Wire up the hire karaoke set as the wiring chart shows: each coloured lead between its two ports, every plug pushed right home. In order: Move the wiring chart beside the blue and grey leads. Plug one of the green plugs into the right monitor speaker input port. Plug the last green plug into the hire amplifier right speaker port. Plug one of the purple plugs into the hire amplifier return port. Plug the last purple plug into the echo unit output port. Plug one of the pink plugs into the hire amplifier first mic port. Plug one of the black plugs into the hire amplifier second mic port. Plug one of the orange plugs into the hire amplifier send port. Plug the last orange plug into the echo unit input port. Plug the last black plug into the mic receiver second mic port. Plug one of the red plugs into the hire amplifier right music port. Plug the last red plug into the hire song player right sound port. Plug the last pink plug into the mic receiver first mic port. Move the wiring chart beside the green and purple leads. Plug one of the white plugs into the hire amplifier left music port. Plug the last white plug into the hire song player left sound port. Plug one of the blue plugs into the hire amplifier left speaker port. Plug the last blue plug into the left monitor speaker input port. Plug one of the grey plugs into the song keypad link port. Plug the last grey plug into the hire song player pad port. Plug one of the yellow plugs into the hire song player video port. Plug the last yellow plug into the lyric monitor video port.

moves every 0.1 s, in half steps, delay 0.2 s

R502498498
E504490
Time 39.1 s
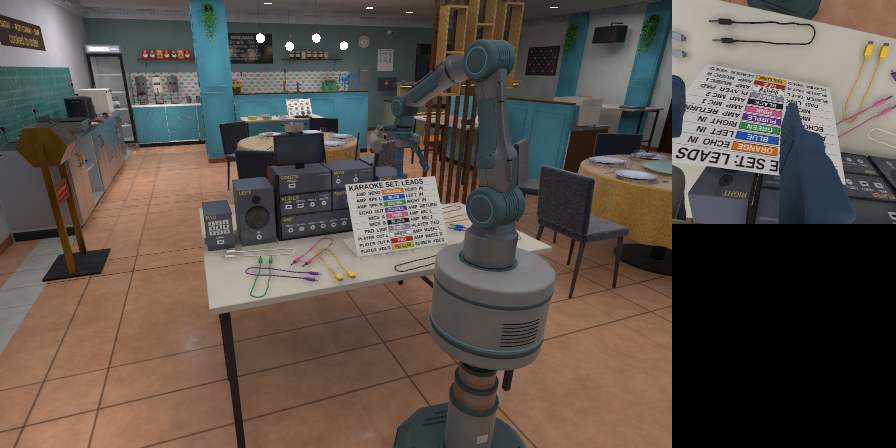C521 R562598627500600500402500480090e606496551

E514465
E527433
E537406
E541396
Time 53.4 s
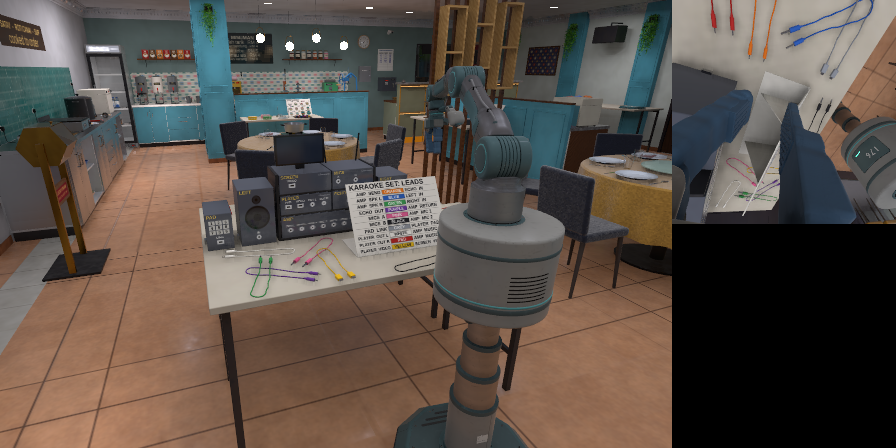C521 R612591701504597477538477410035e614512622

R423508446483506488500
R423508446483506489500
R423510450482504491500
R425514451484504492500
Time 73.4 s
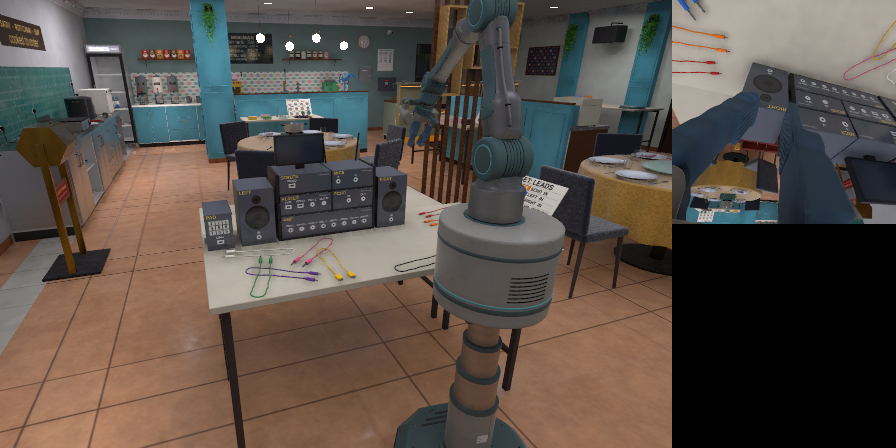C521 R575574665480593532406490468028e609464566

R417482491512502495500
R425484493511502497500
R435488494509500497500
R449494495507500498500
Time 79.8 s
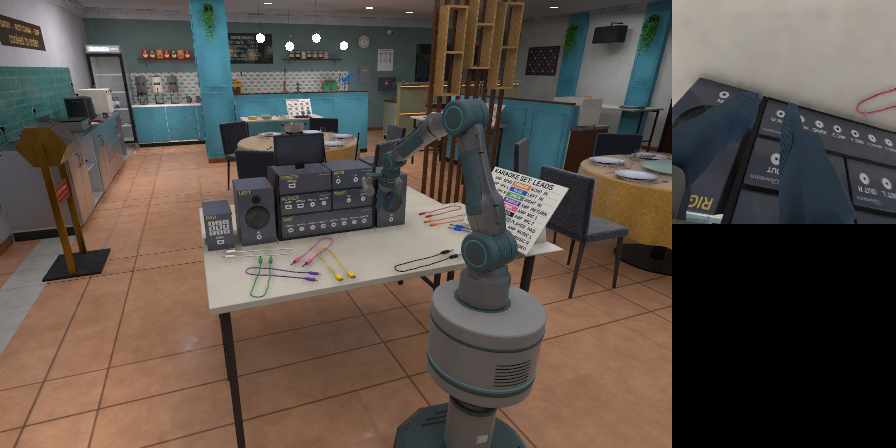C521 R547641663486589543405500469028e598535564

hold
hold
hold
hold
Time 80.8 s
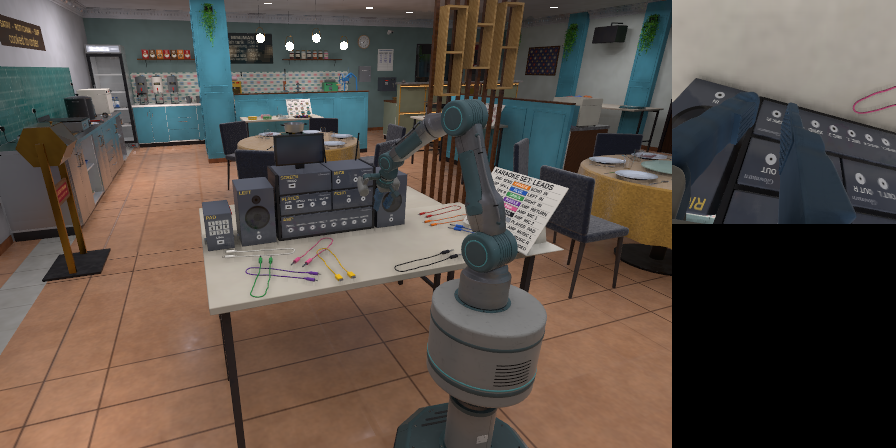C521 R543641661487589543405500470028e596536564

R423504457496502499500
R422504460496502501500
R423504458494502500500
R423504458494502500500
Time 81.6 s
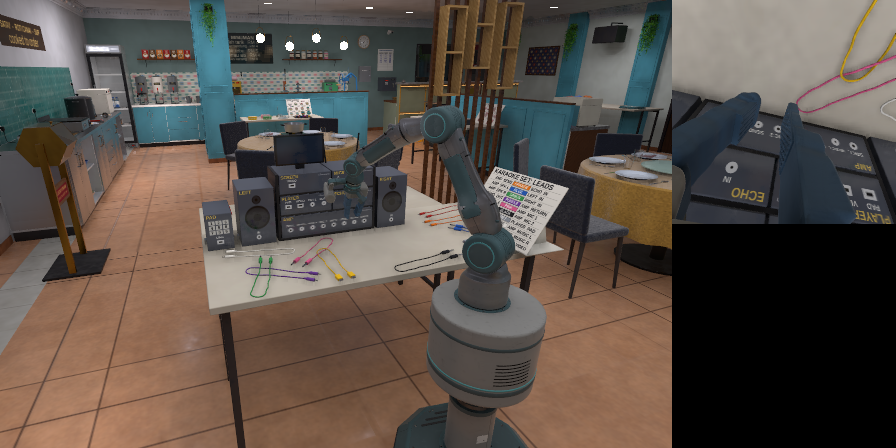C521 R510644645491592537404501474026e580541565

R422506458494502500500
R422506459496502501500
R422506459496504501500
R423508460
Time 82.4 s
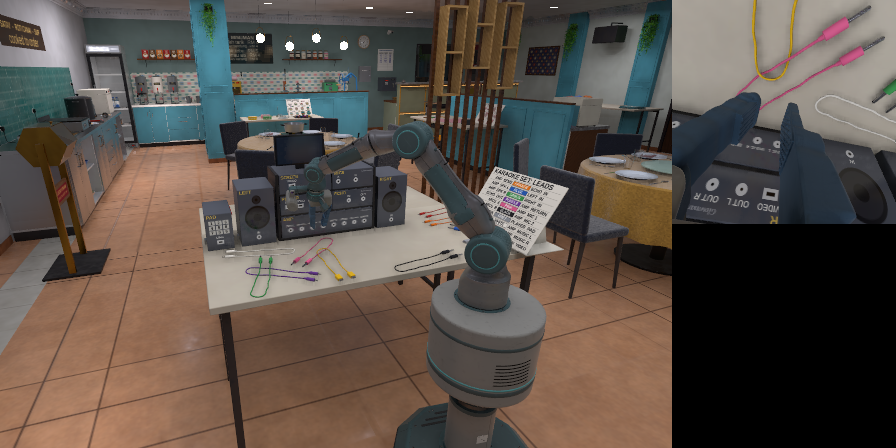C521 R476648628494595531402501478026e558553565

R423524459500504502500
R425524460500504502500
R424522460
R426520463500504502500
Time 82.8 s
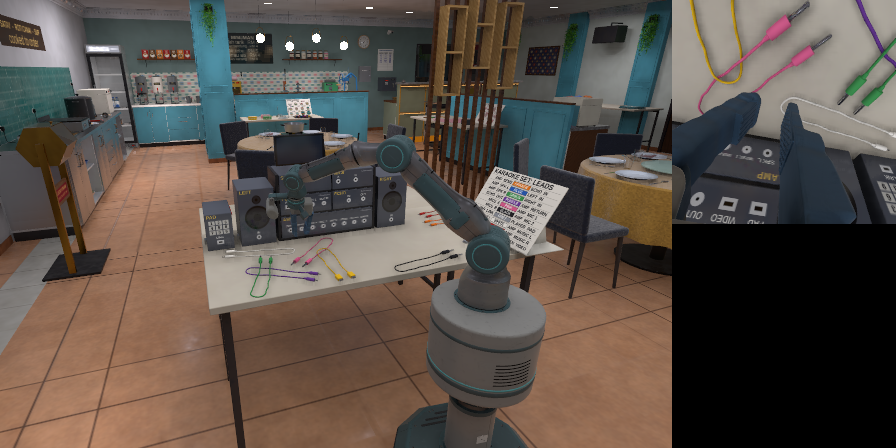C521 R459654620495595530402501481026e546564563

R429520464
R437520467502504500500
R446518471
R457516475500502502500
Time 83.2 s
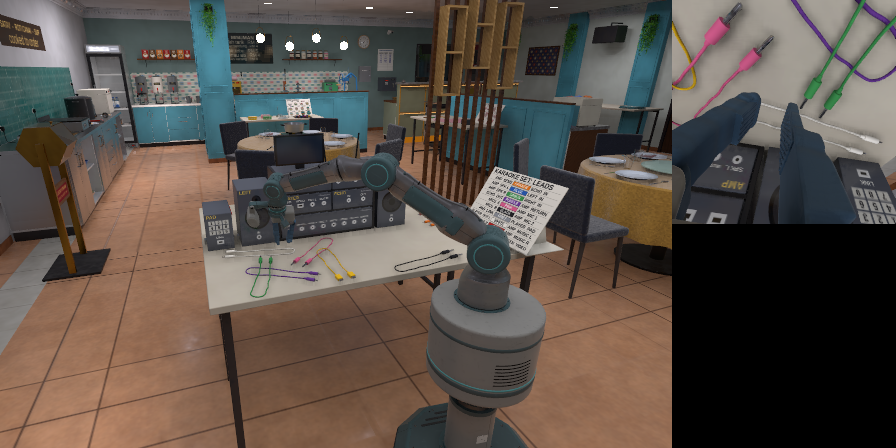C521 R443659612496595530401501484026e534578561

R470510483
R485504490
hold
hold
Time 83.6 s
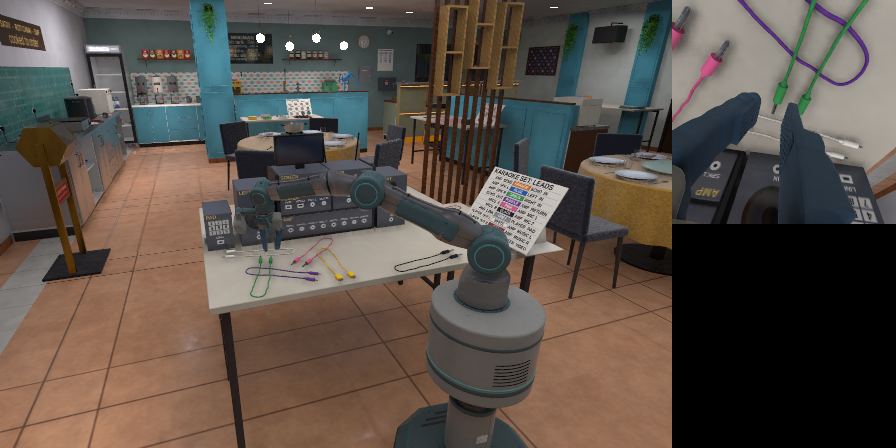C521 R433663607496595530401501486026e526591560

hold
hold
hold
R504496501
hold
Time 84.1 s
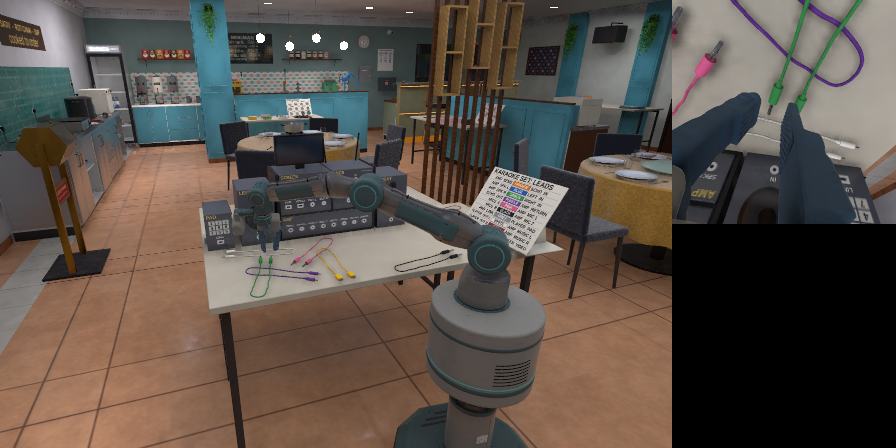C521 R432663606496595530401500486026e526592560

R504496499
hold
hold
R504504501502502500500
R504514503502504500500
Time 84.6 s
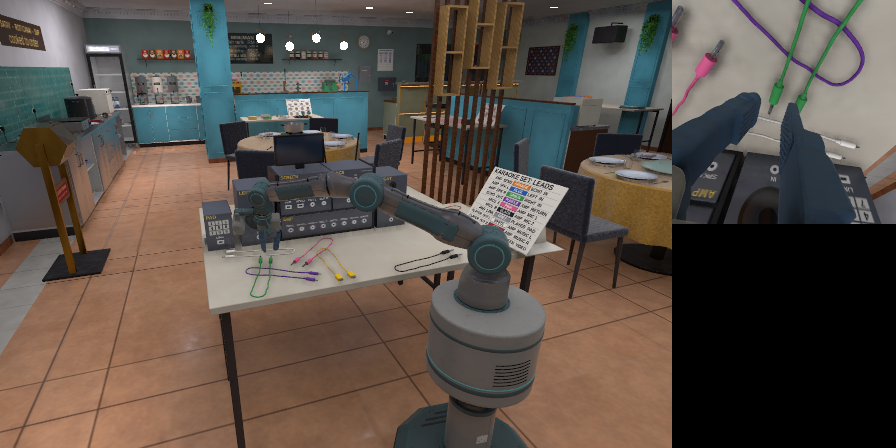C521 R433663607496595530401500486026e526592560

R503524505500504500500
R503528506500504500500
R503530504500504500500
R504532502500504500500
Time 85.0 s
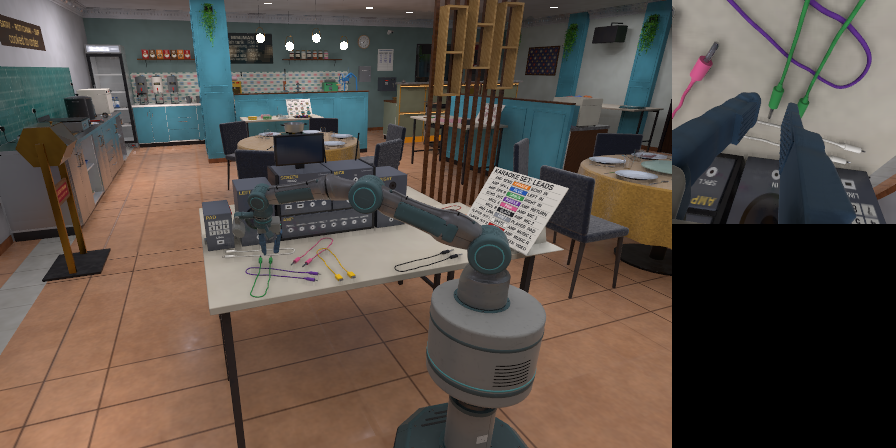C521 R433667608497595531401501488026e525593560

R502530502
R502522502
R504516500
R504510500
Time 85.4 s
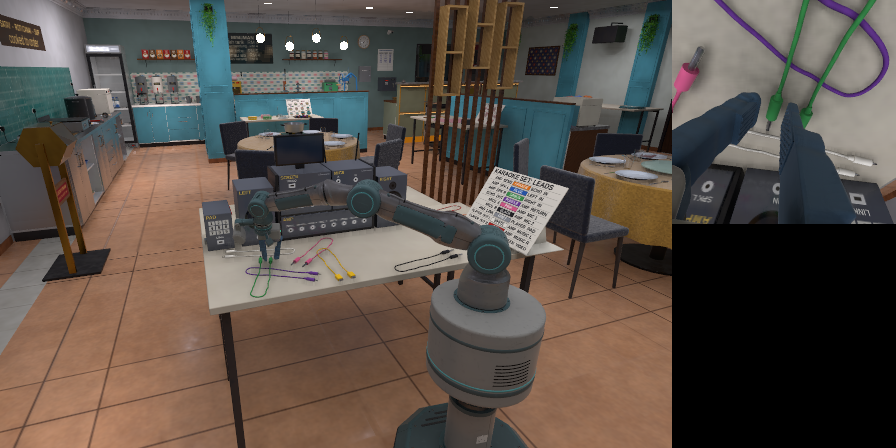C521 R432674609498595531400501490026e524597561

R504504498
hold
hold
hold
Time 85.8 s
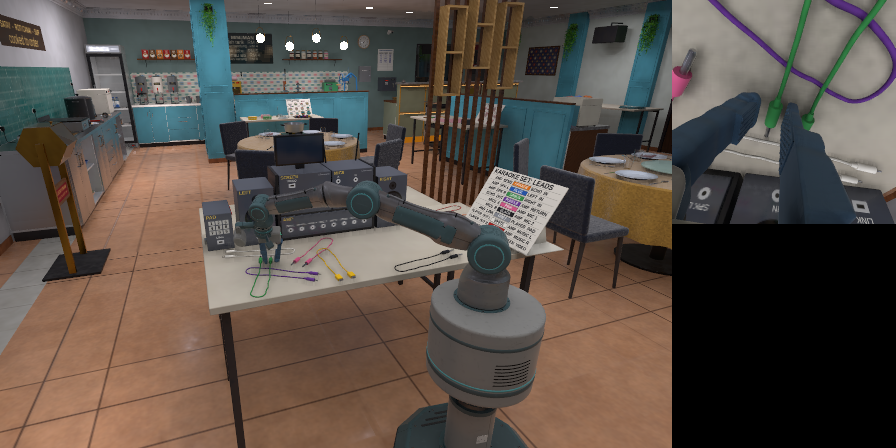C521 R433676609498595531400501490026e524598561

R502498498500502502473
hold
R504496498500500500500
hold
hold
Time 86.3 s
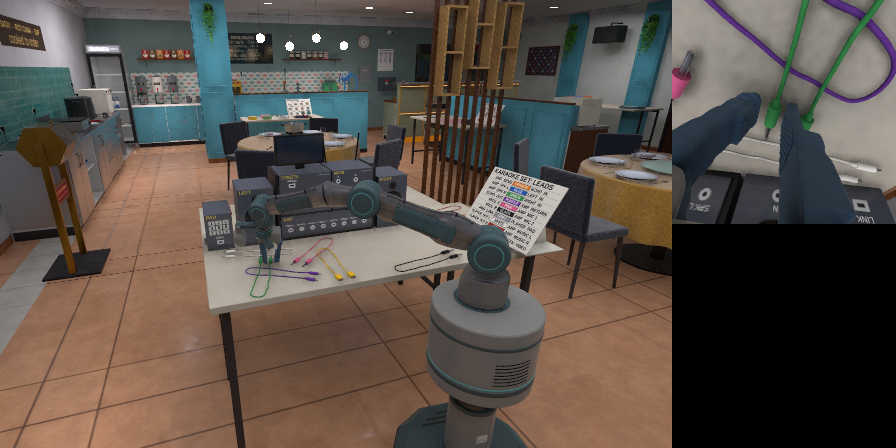C521 R433676609497595531400500491017e524598561

hold
hold
R502488500
R502476500
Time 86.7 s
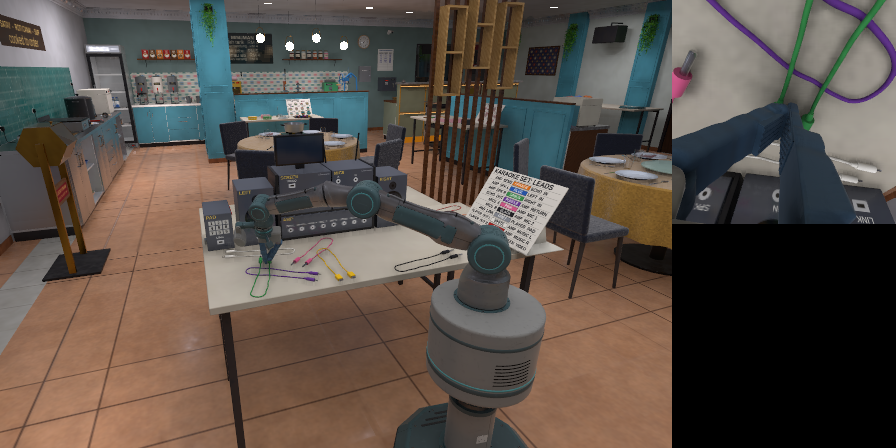C521 R433676609498595531400501491000e524598561

R502464500
R504456498
R504458496
R504462496
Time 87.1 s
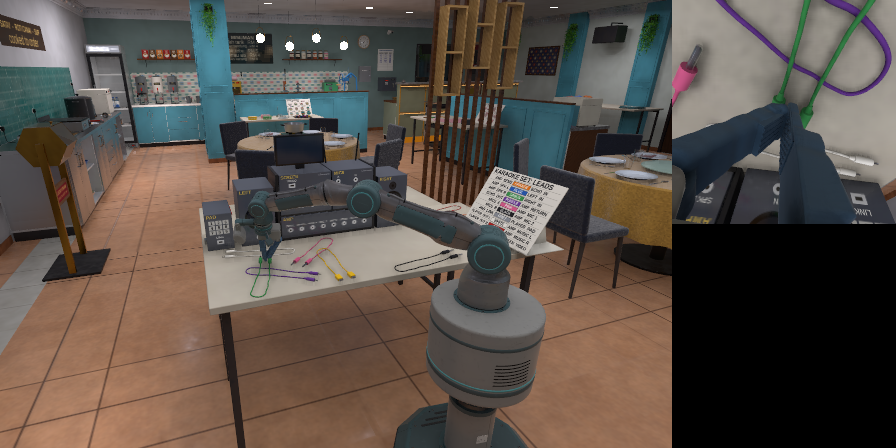C521 R432672609498595531400500491000e524597561

R502470498
R502478498
hold
hold
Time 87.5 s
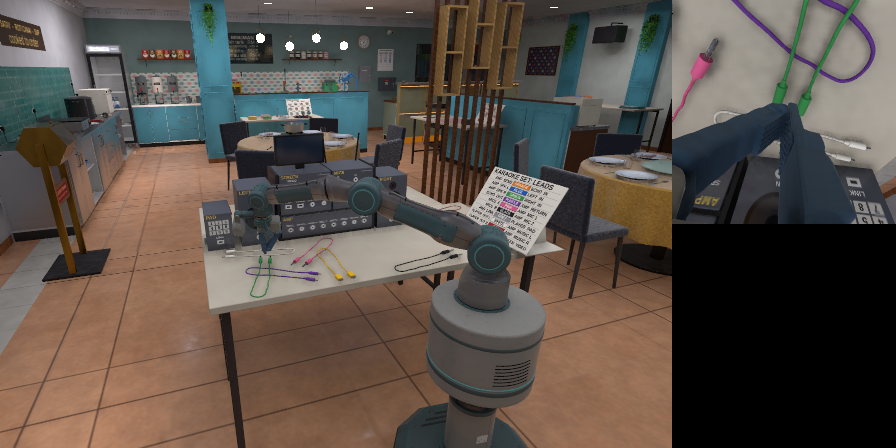C521 R432665609497595531400500491000e525595561

hold
R504500500499500506521
R506504501497500514500
R508508499494500522500
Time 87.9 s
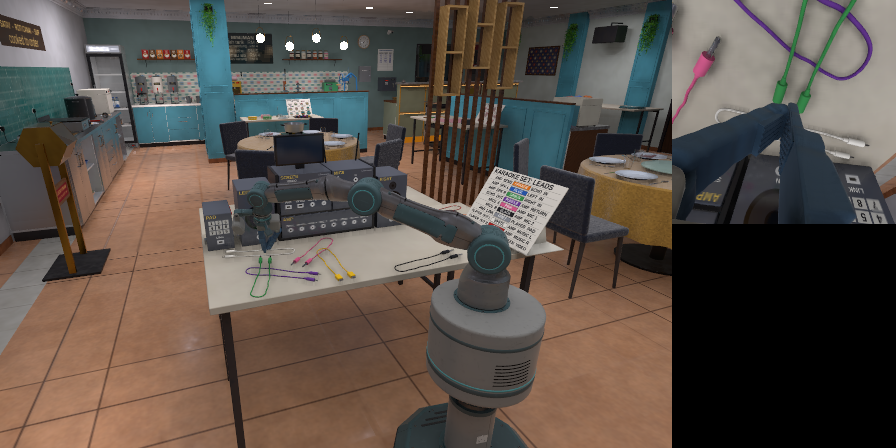C521 R432664609498595531400501491000e525596561

R508512497490498527500
R510512499490498530500
R508512500489498528500
R506514498490498526500
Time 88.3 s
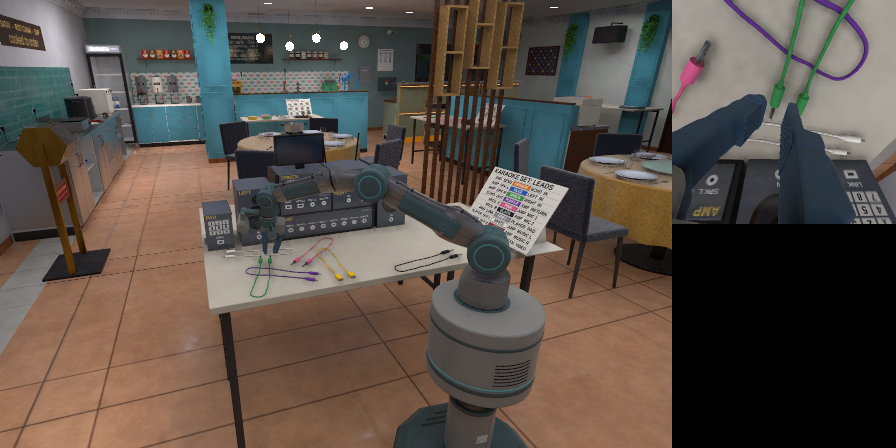C521 R433667609485595527401487490020e531583562

R504516498492500522500
R500516498494500516500
R496518498497500512500
R494518498
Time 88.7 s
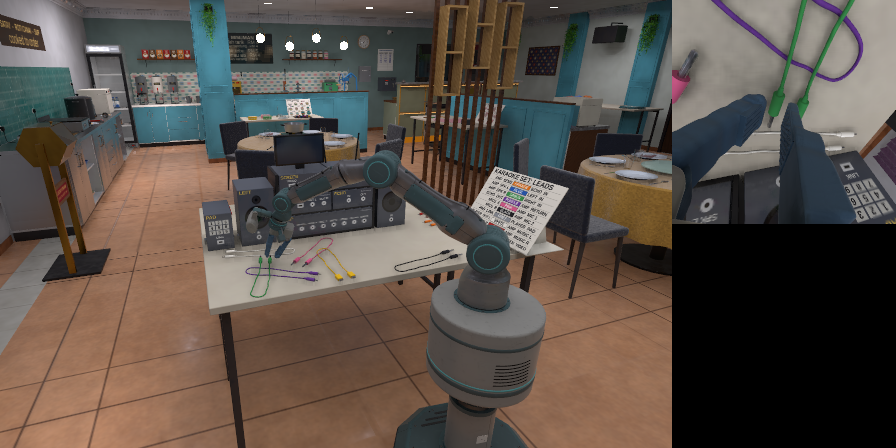C521 R434670609467592521406468491021e537574564

R496514496
R498510496
R498508498
hold
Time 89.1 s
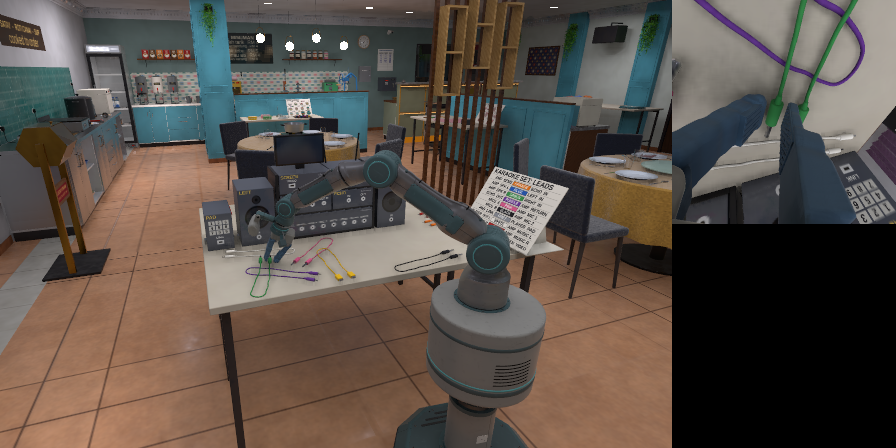C521 R433675609462590519408463492021e537575564

hold
hold
hold
R502498498500500500496
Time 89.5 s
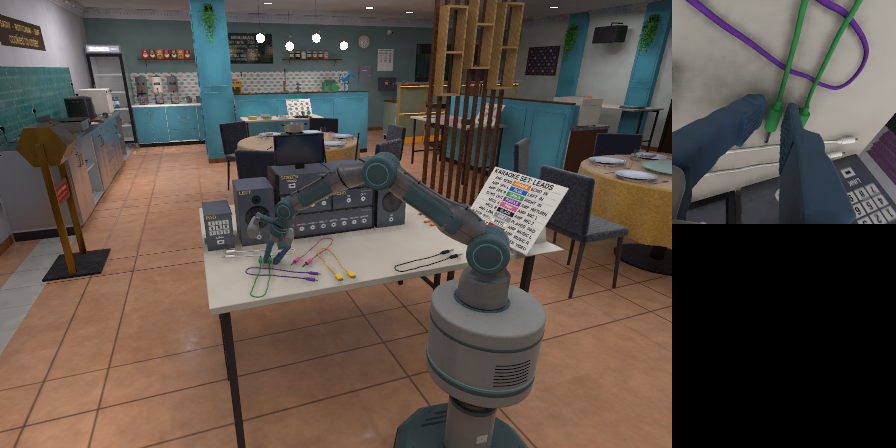C521 R432676609462591519407463492021e536576565

R502500498
R502502498
R502502500
R504500500
R502502500500500502483
R502502500
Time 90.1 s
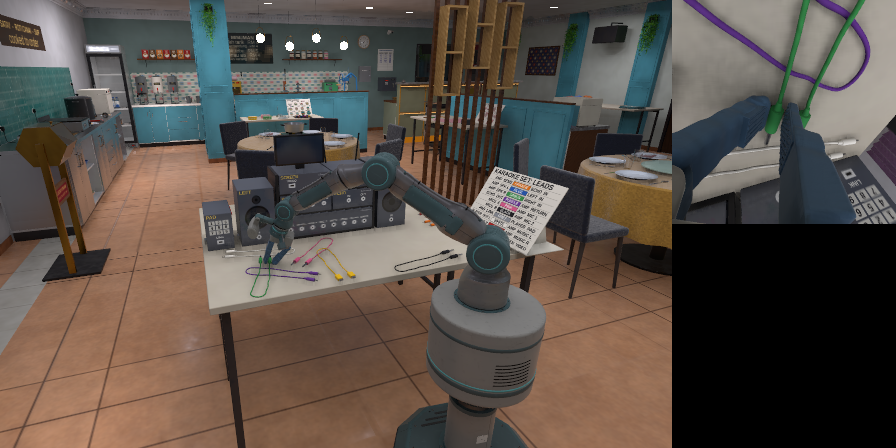C521 R432677609462591519407463492017e536576565

hold
hold
hold
hold
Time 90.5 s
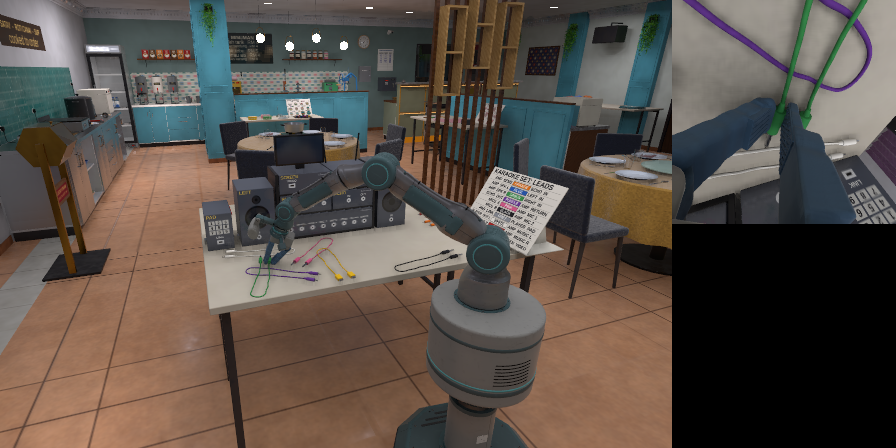C521 R432677609462590519408462492011e536576565

R502484500
R504470500
R508452497502500498500
R512444495504498494500
R518442493503498490500
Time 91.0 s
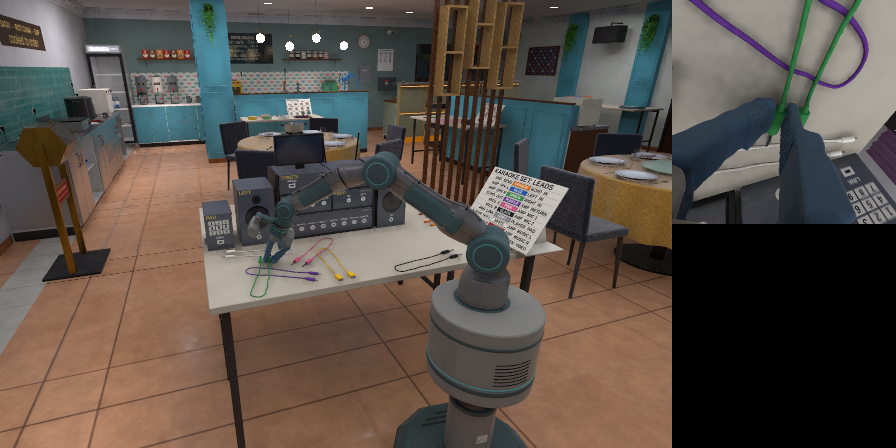C521 R432675609462590519408463492011e537575565

R522446493505498488500
R524448491508500488500
R524446489508500486500
R522444488508498486500
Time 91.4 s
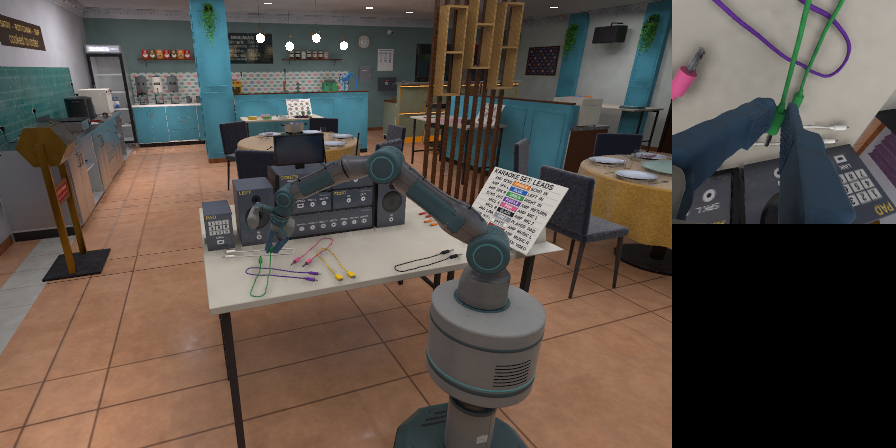C521 R435664608467592521406468490011e540570562

R520444490508498486500
R520448490506498486500
R520456493504500488500
R516464493504500492500
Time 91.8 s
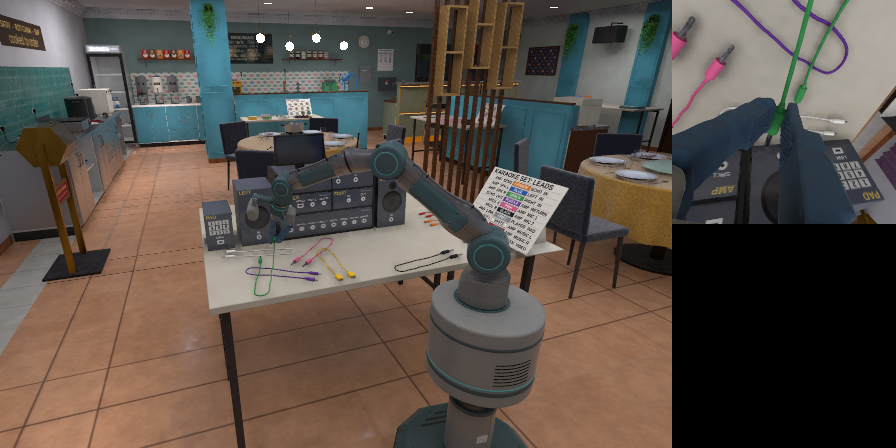C521 R439653606476593526403478487011e542566559

R512474495504500494500
R506486496
hold
hold
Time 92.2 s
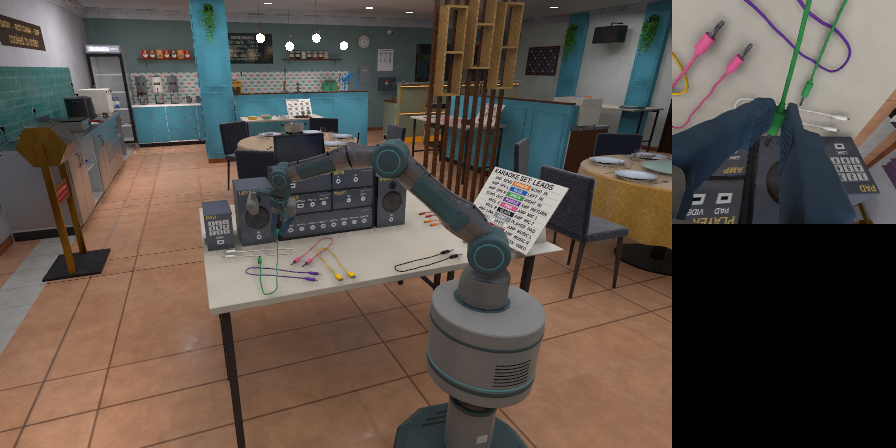C521 R443646605482594529402485486011e543564557

hold
R508478503502498498500
R514458505506498498500
R519436507510498499500
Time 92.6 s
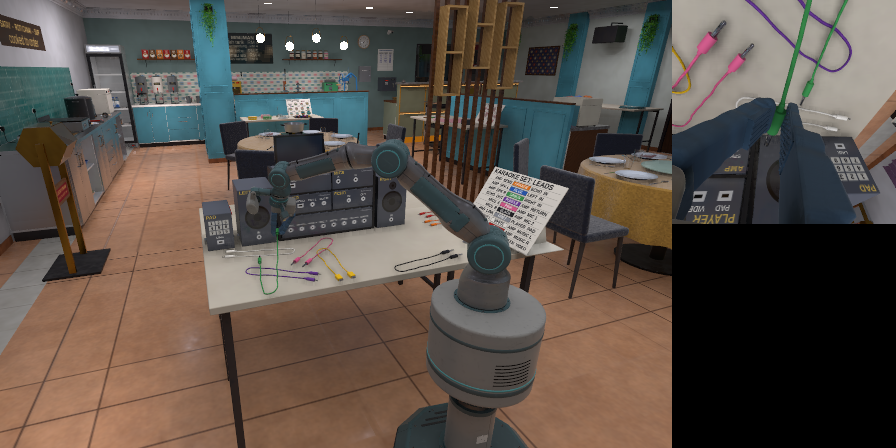C521 R442646605482594529402486486011e542565557

R523426510514498497500
R525420512514496495500
R527420515515496495500
R527420513515498496500
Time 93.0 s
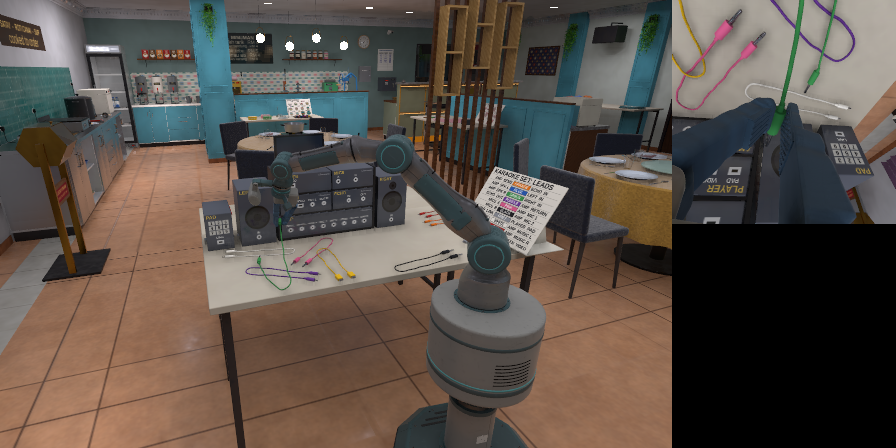C521 R446635607483592535402488484011e546560555

R525420511515498496500
R523420509515498496500
R521420509515498496500
R522420512515498496500
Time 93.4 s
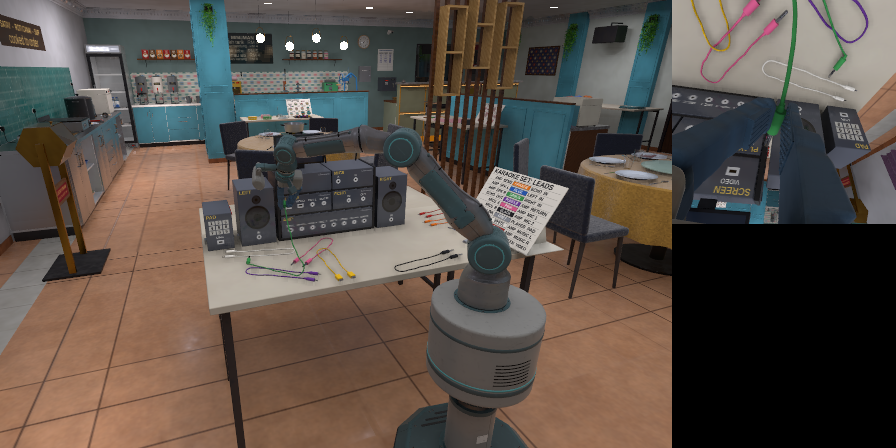C521 R451618610485589544402493480011e551555553

R522422514515496497500
R523424517513496498500
R525426516513498499500
R529424519512498501500
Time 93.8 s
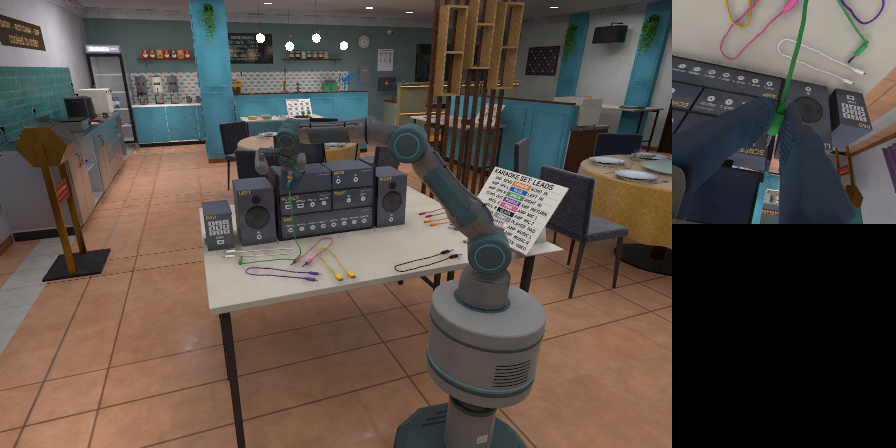C521 R455602613486584552403498478011e555551551

R528422519512496503500
R531424524510496502500
R529426526510498502500
R527428530510498503500
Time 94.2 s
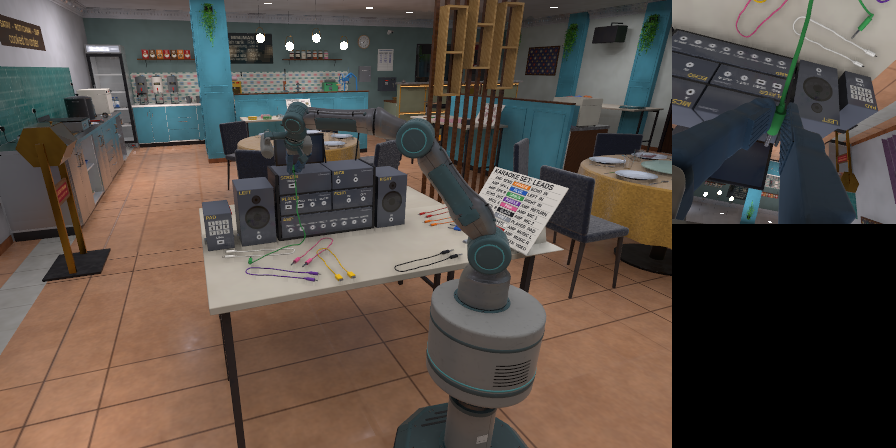C521 R460587617485579559403500475011e560548550

R527426530512498503500
R527428530512496503500
R526426528512496503500
R528426527510498503500
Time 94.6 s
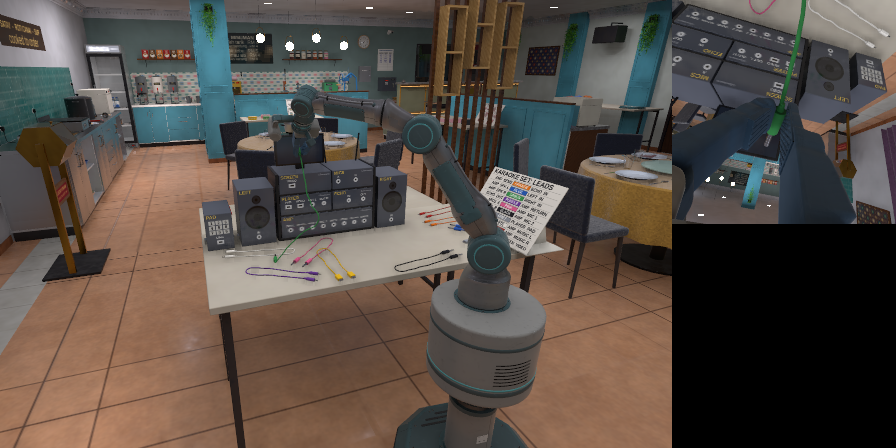C521 R465572623482575564404500473011e564545551

R529426527510498503500
R529428528510496503500
R533430529511496503500
R537438530510498503500
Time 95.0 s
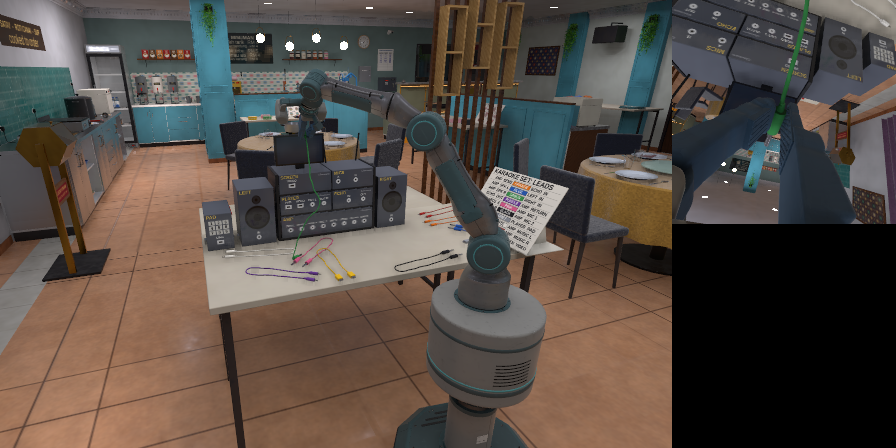C521 R470557629479570568404500471011e567543552

R539448534508498502500
R548464539
R558474540504500501500
R564484541
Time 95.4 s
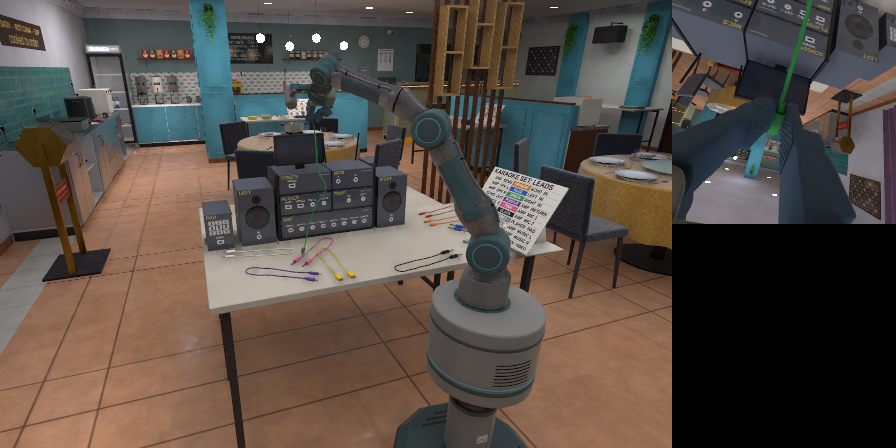C521 R477545636476565572405500469011e571542554

R566490543
R564494547
R566496549
R566496547
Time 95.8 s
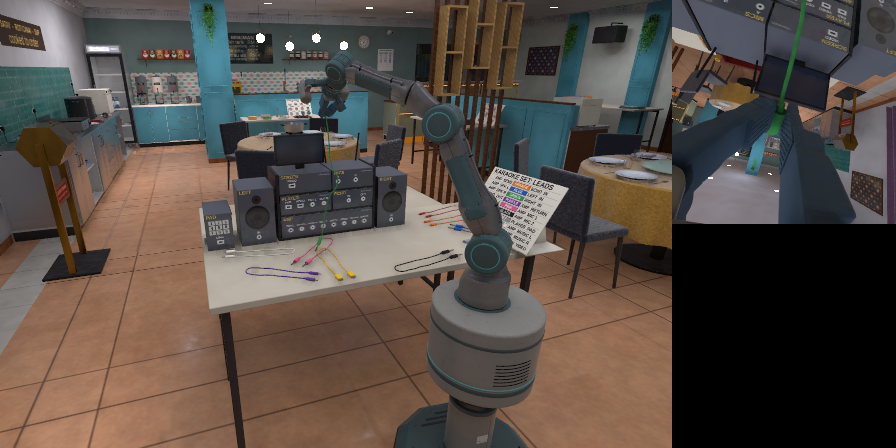C521 R489541646475564573405500468011e580538554

R565496545
R566494543
R564494542
R563490544
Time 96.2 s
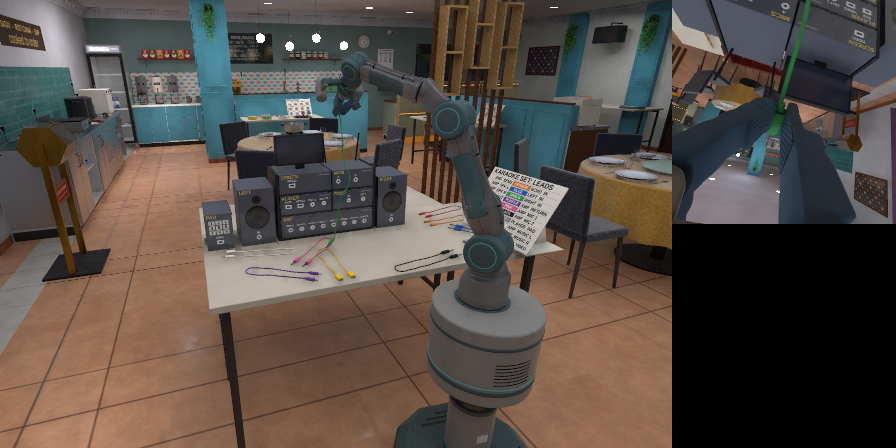C521 R502541656475564573405500468011e588535555

R563490544
R560490541
R552492534
R539494523
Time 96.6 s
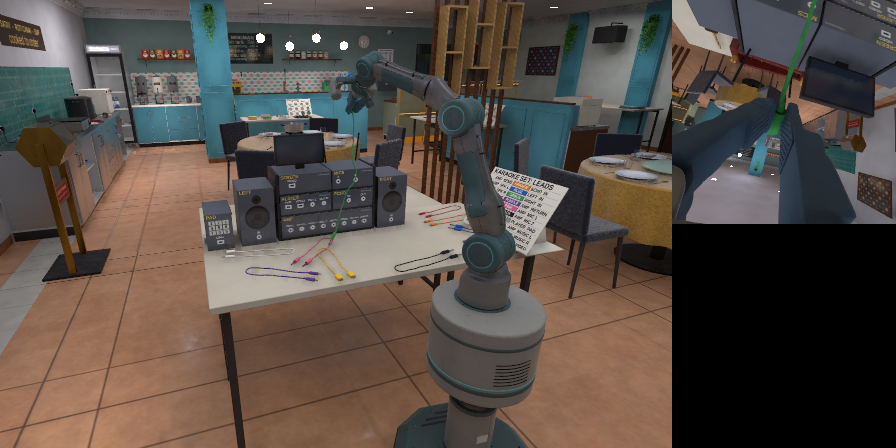C521 R515540666475564573405500468011e593534556

R526496517
R514496509
hold
hold
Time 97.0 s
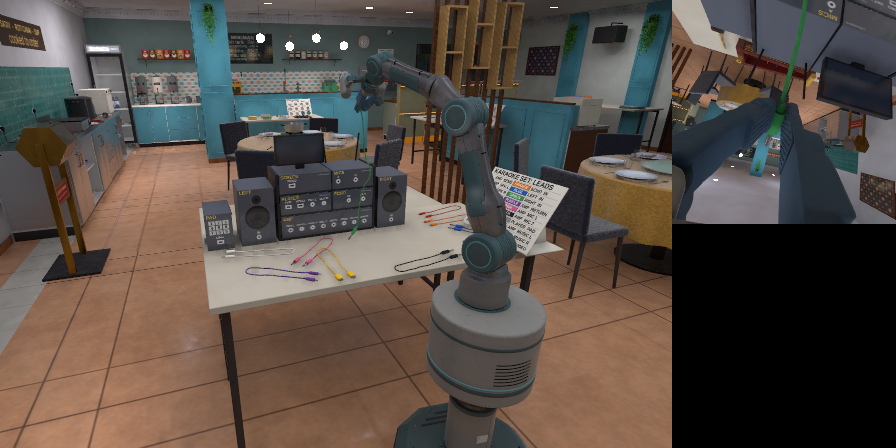C521 R523539672475564573405500468011e595534558

hold
hold
hold
hold
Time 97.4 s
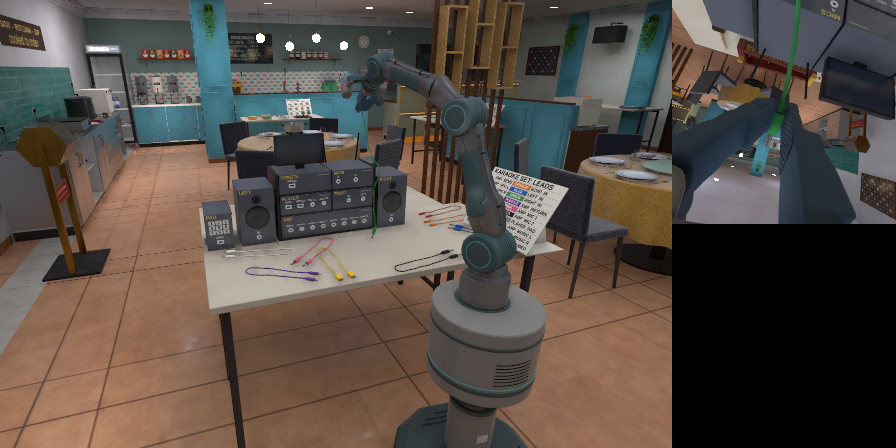C521 R524539673476564573405500469011e595534558

hold
hold
E507497
E528490
